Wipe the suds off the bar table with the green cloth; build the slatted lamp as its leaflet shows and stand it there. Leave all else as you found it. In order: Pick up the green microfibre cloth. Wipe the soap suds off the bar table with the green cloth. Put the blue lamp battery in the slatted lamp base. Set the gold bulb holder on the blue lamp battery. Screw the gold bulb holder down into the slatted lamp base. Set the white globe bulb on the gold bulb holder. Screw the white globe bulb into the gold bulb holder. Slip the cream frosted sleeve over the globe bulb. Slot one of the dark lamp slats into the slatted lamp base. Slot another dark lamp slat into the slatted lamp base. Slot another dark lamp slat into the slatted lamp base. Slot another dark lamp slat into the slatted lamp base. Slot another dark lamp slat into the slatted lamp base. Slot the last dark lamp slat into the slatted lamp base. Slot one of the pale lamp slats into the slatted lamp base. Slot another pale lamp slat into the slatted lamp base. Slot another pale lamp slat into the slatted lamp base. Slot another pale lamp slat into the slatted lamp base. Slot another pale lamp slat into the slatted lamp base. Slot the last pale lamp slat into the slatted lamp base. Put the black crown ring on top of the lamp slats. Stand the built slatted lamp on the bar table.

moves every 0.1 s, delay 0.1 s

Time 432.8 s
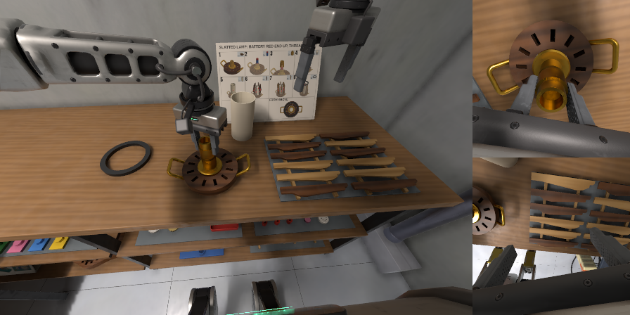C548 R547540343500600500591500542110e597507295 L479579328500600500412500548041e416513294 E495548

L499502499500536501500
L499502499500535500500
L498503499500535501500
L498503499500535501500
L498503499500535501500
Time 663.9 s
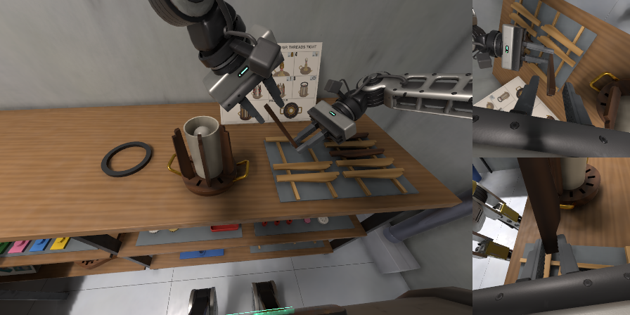C548 R539576328426562474467500594020e614522283 L517544320557579521425561474036e429472273 E495548

hold
L500500500500500500464
hold
hold
hold
hold
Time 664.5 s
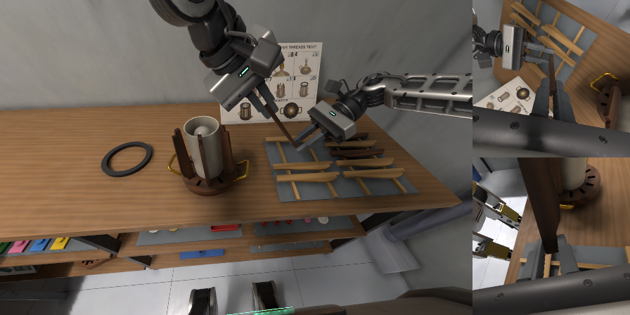C548 R539576328426562474467500594020e615522283 L517544320557579521425561474007e430472273 E495548

hold
R500500500500500500515
R500500500500500500511
hold
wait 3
R506495502
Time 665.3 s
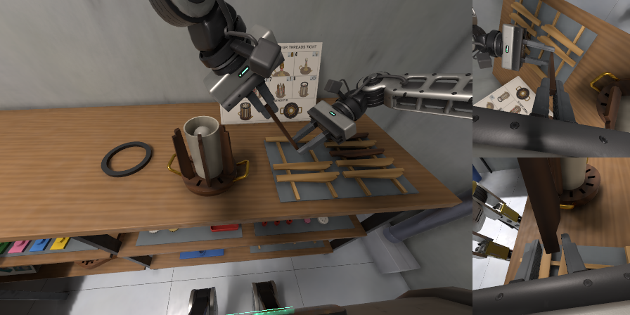C548 R539576328426562474467500594031e615522283 L517544320557579521425561474007e430472273 E495548

R513490504 L499500500500500501500
R517485506 L498498503498502507500
R517485507501499500500 L497496507497504513500
R514491506503493501500 L497496509496505516500
R511498504506487501500 L497496509496505517500
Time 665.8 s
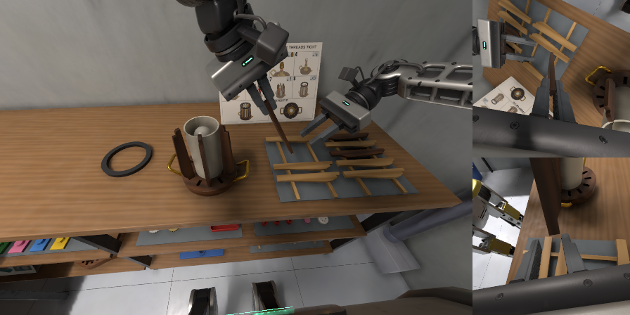C548 R547570331427562472463498593031e615521282 L516542323544588515415547475007e435472275 E495548

R509501502507484501500 L496496509496506517500
R509501501508483502500 L496495509496506517500
R509501501508483502500 L496495510496505516500
R510501501508484501500 L496496510496505516500
R510500501508484501500e491496510 L495496509496505517500
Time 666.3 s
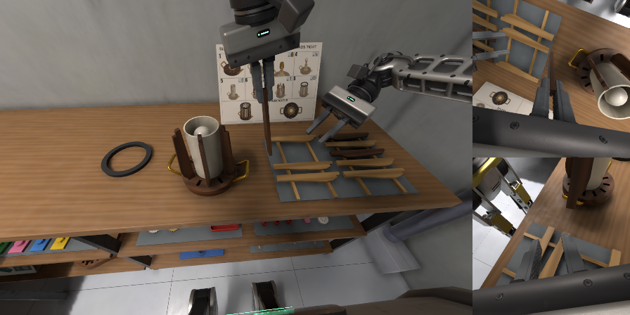C548 R552570332435565460437484576031e611521287 L513540328515599504403516482007e451476279 E495548

R509500502508483501500 L496495508496506516500e528517510
R509500503508484502500 L496497507498509510500
R509501503507484502500 L494501507500513503500
R509501502507484501500 L493502507500515500500
R509500502508484501500 L493502508500515500500
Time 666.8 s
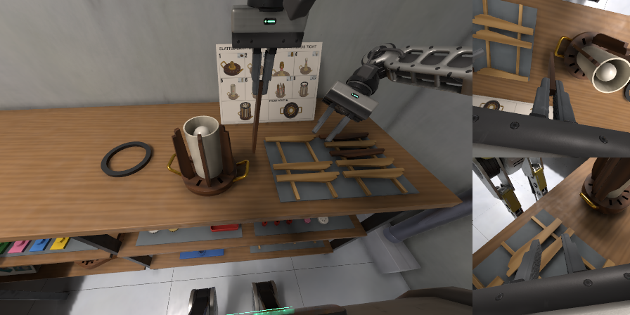C548 R558570333447569451418472550031e606520292 L511539332500600500400500502007e457481283 E495548

R509501502508483501500 L493503508500515500500
R510501502508483502500 L493503508500515500500
R509501503508484502500 L493503509500515500500
R510500503508484501500 L494503510501515500500
R510500503508484501500 L495503510500515500500
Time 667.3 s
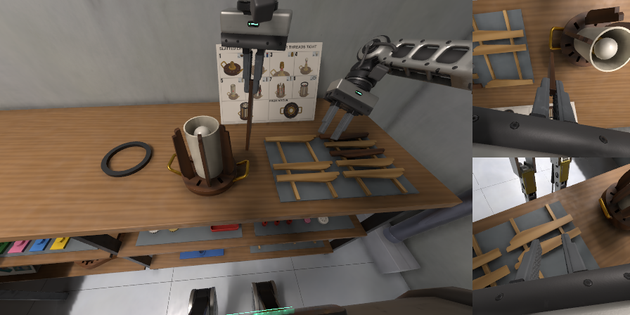C548 R562570334459575448409465521031e603520294 L507540336500600500404500527007e456484286 E495548

R509500503508484502500 L496503510500515500500
R509501503508484502500 L496504510500515500500
R510501503507484501500 L495504510501515500500
R509502503508484501500 L495504510500515500500
R509504504508484501500 L495503510500515500500
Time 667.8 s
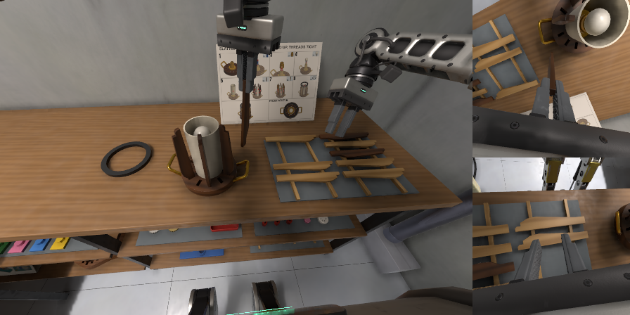C548 R568571336473582449409462487031e602519295 L505542342500600500416500554007e455489289 E495548

R510505504508483501500 L496504509500515500500
R509505504508483502500 L495503509501515500500
R509504504508484502500 L493503504500515500500
R509504504508484501500 L492504499500514500500
R508504503508484501500 L491504495500509500500
